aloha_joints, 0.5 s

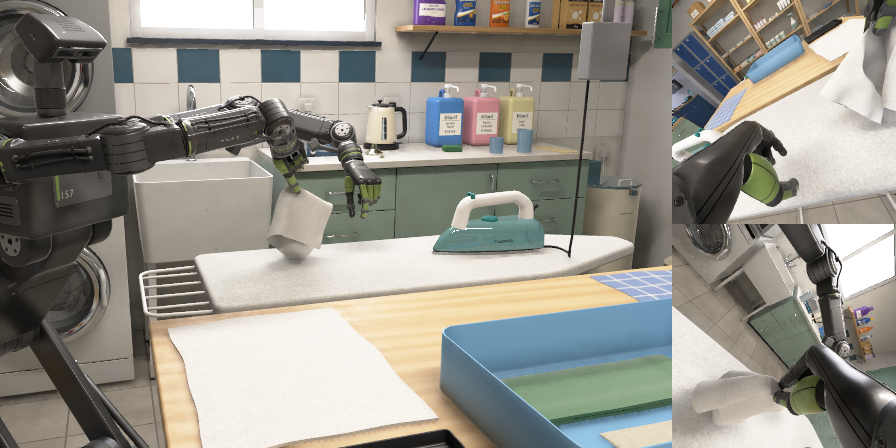R joints 97 -18 -81 36 129 -67 -85, 480 272 173, 21 36 -91, -63 76 15, 0, tips 14 38 125, 17 51 126, 6 45 63, -10 43 56, -22 42 51. L joints -62 115 46 64 149 -52 -56, 551 463 81, 6 -16 -99, -84 53 -14, 22, tips 15 -21 124, 15 -72 125, 6 -44 74, -10 -40 66, -22 -39 59. Torso joints 377. Camera 1248 -1046 462, -44 87 -24, 89 45 1
[-1.081, 2.001, 0.798, 1.116, 2.606, -0.910, -0.982, 0.23, 0.015, -0.021, 0.124, 0.015, -0.072, 0.125, 0.006, -0.044, 0.074, -0.010, -0.040, 0.066, -0.022, -0.039, 0.059, 1.697, -0.322, -1.415, 0.637, 2.251, -1.171, -1.491, 0.00, 0.014, 0.038, 0.125, 0.017, 0.051, 0.126, 0.006, 0.045, 0.063, -0.010, 0.043, 0.056, -0.022, 0.042, 0.051, 0.377]

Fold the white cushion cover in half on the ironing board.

[-1.082, 2.001, 0.798, 1.115, 2.606, -0.910, -0.982, 0.23, 0.015, -0.021, 0.125, 0.015, -0.072, 0.125, 0.006, -0.044, 0.074, -0.010, -0.040, 0.066, -0.021, -0.039, 0.059, 1.697, -0.322, -1.415, 0.637, 2.251, -1.171, -1.491, 0.00, 0.017, 0.063, 0.116, 0.021, 0.029, 0.116, 0.006, 0.044, 0.063, -0.010, 0.043, 0.056, -0.021, 0.041, 0.051, 0.377]
